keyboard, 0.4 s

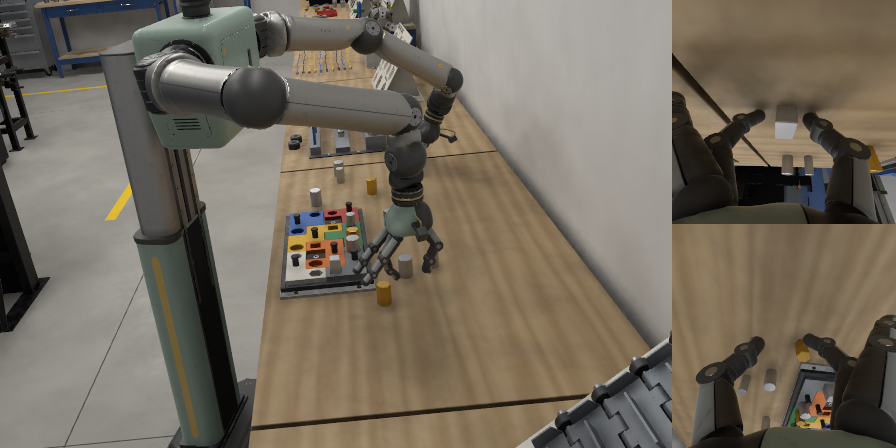R 87 654 1157, 0 100 0, -96 0 -26, 44, tips 0 -32 145, 23 100 132, 0 30 146, -23 102 129. L 176 752 2008, -42 91 4, -9 0 -100, 44, tips 0 32 145, 23 -103 129, 0 -30 146, -23 -102 129. Base. Camera 772, -4 42 90, 100 9 0

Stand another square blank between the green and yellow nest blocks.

L> f1 x23 thumb 0 -15 0 middle 0 10 0
